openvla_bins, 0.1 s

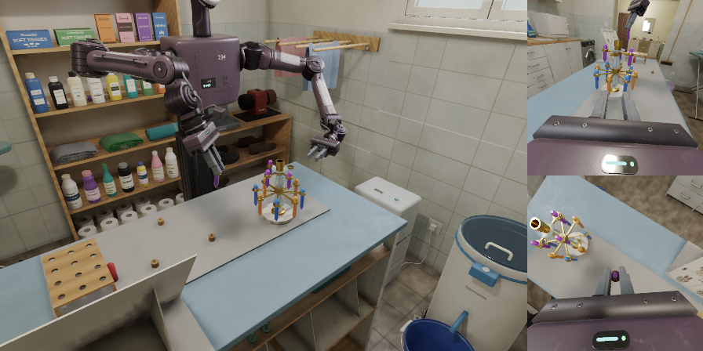R -126 -20 884, 40 83 38, -24 50 -83, 14. L 195 -73 1243, -60 53 -61, -80 -30 52, 25. Base. Camera 1521, 1 -87 -49

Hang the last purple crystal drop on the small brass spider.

145 118 139 129 118 118 16 128 128 128 128 128 128 58 128 128 128
